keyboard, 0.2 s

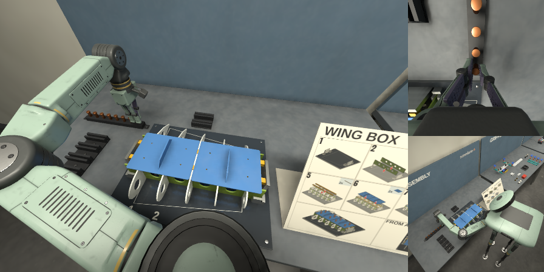R -286 440 493, 0 100 0, 20 0 98, 13. Base. Head 0 49. Camera 482, 0 75 66, 100 0 0

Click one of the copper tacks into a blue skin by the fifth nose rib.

> r30 x13
